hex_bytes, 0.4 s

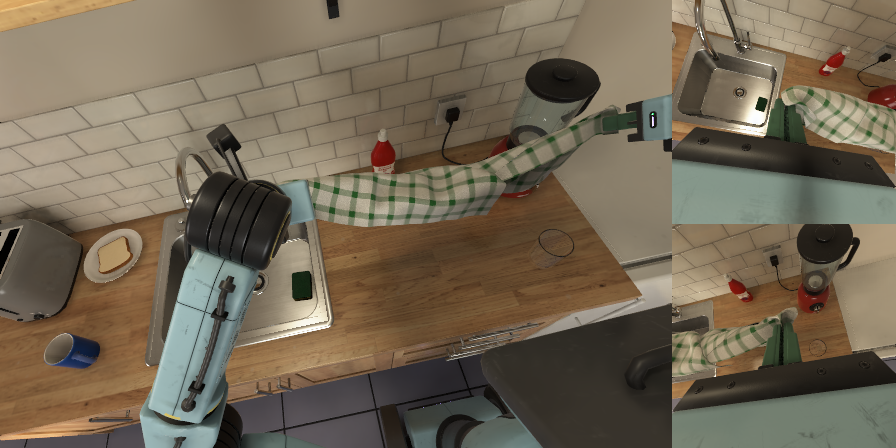R 371 366 369, -12 74 66, 98 0 18, 3. L -136 373 276, -13 75 64, 98 1 18, 3. Camera 1773, -11 85 52, 99 13 0

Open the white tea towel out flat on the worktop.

79B7F9883893738844FFF79B80F88376E7227CBF2C
